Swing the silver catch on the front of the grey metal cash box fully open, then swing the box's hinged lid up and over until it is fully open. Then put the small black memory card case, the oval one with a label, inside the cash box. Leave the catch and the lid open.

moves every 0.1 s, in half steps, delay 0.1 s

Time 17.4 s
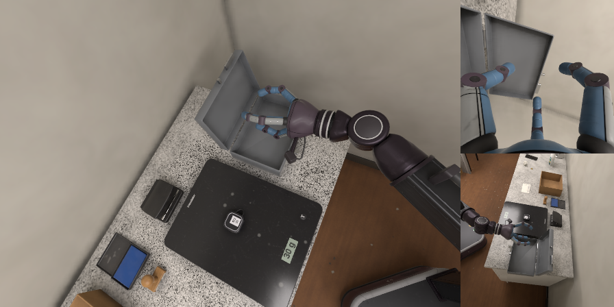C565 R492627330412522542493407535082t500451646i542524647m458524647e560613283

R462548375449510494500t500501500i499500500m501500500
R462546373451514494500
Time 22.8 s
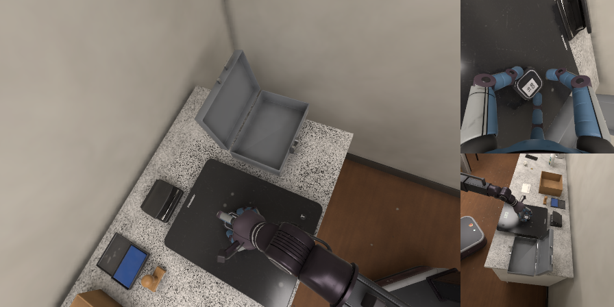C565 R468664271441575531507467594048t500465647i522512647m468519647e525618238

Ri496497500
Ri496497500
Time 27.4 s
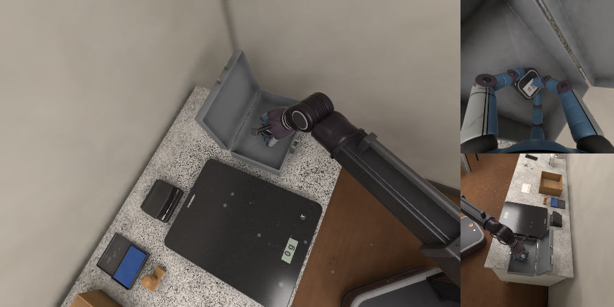C565 R498670344459584535523473593030t500467646i501500643m469518647e538618302

hold
hold
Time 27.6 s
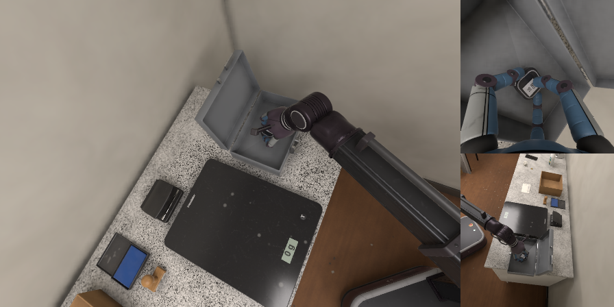C565 R498670344460585534523473594030t500467646i501500643m470518647e537618303

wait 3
R498500499
hold
hold
Rt500503499m503496499
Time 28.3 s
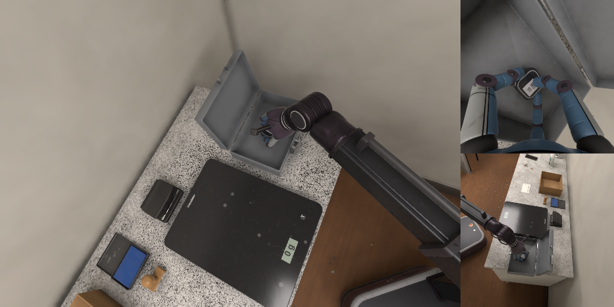C565 R498670344460585534523473594030t500467646i501500643m469518647e537618303

Rt500501500m501500500
Rt500499500i501501500m499500500
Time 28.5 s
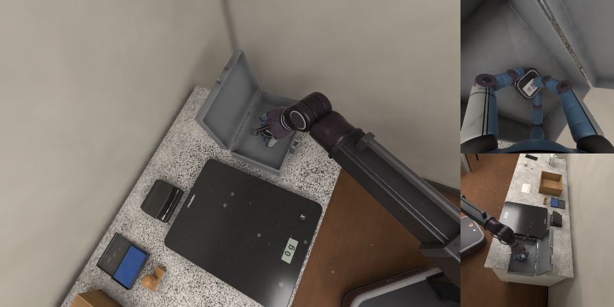C565 R497670344460585534523473594030t500467647i501500643m469518647e537618303

Rt500498500i502501500m498501500
Rt500498500i503502500m498500500
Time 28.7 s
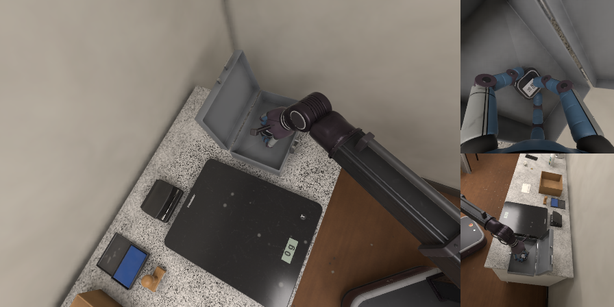C565 R497670344460585534523473594032t500466647i501501642m468520647e537618303

Rt500497500i503502501m497501500
Rt500492500i514508503m493503500
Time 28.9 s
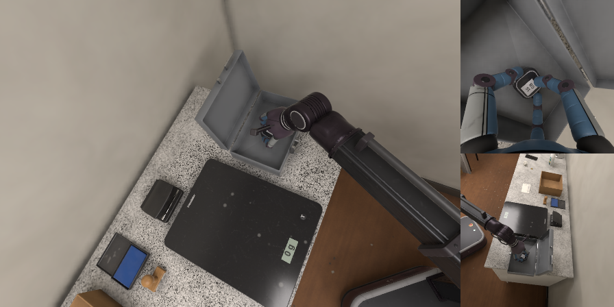C565 R497670344460585534523473594034t500465647i502501642m467520647e537618303

Rt500487500i524514504m489506500
Rt500486500i531518503m488507500
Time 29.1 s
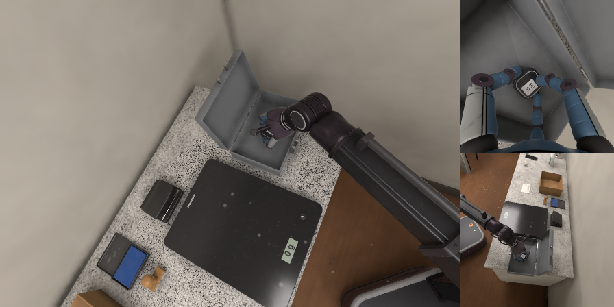C565 R497670344460585534523473594045t500460647i509505644m464521647e537618303

Rt500492500i527515502m493504500
Rt500498500i517510500m498501499
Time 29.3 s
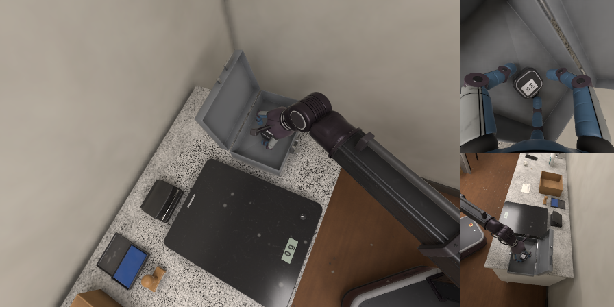C565 R497670344460585534523473594071t500451647i527516647m457525647e537618303

Rt500502500i509505500m501499500
R500494500503500505500t500503500m503498500
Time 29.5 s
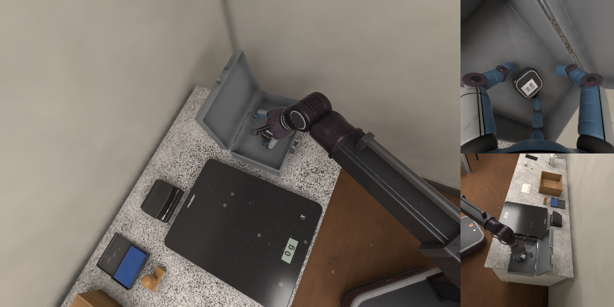C565 R497670344460585534523473594080t500450647i538522647m456526647e537618303

R503482499511500512500t500503500m503498500
R506466496518500523500m503498500
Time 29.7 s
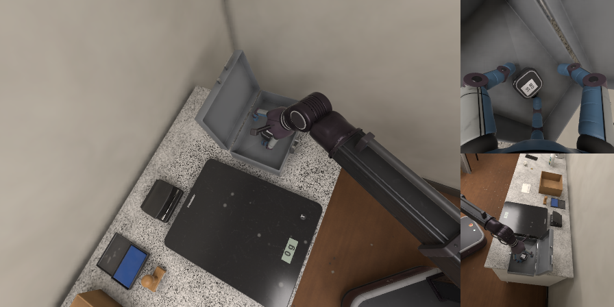C565 R497670344459584535523473593079t500452647i540523647m457525647e537618303

R509452492524500529500
R515442488528500535500
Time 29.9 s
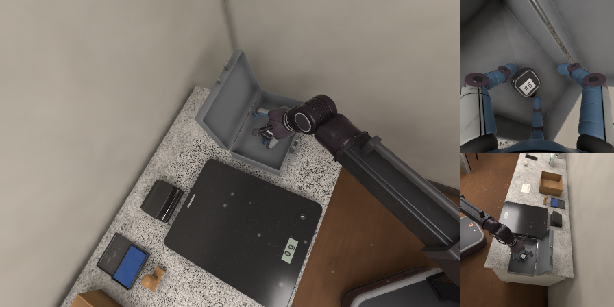C565 R498667344454580538525470592077t500453647i540523647m459524647e539618301

R523434482530500535500
R534430473530500535500
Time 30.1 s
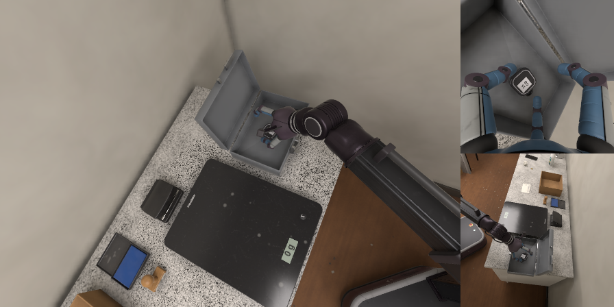C565 R498663343447573544528466590077t500454647i540523647m459524647e544618297

R547426461530500535500
R558430452527500532500
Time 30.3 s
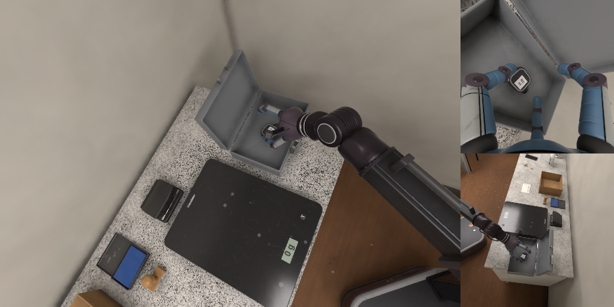C565 R501658341441564549531461587077t500454647i540523647m459523647e549618292

R567440444521500526500
R564456448515500518500
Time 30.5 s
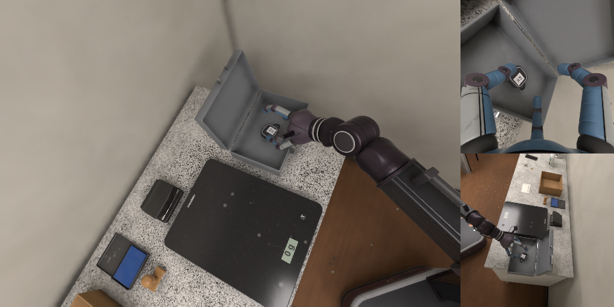C565 R506651337435553554535458583077t500454647i540523647m459523647e560618282

R552474458
R533488471
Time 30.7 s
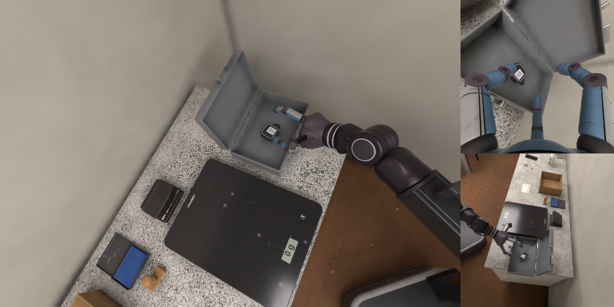C565 R510648334433549556537457582077t500454647i540523647m459523647e563618280

R518496485
R508498494502500501500
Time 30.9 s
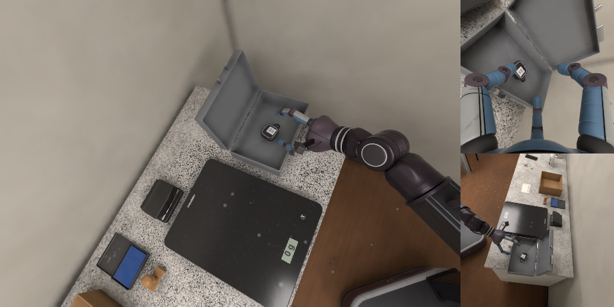C565 R513648331433548556537456582077t500454647i540523647m459523647e567618276

hold
hold
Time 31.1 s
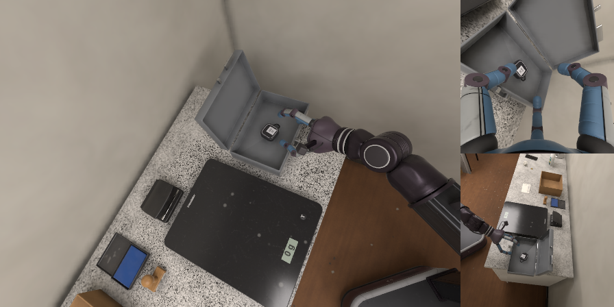C565 R513647331432548556537456582077t500454647i540523647m459523647e568618275

hold
hold
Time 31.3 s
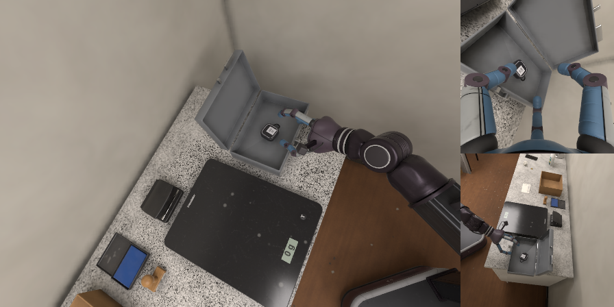C565 R513647331433547557537456582077t500454647i540523647m459523647e568618275

hold
hold
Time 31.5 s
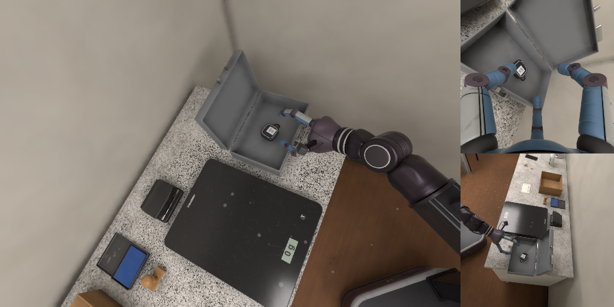C565 R513647331433547557537456582077t500454647i540523647m459523647e568618275

hold
hold
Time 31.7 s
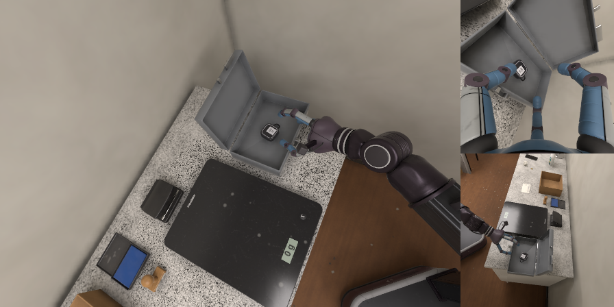C565 R513647331433547557537456582077t500454647i540523647m459523647e568618275

hold
hold
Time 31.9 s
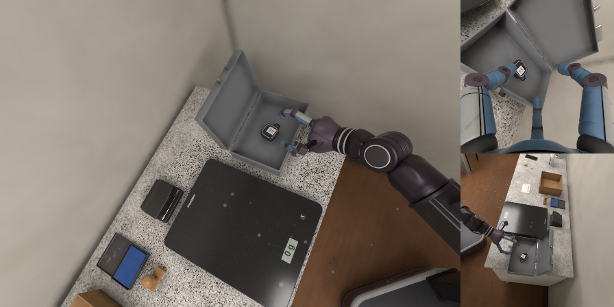C565 R513647331433547557537456582077t500454647i540523647m459523647e568618275

done
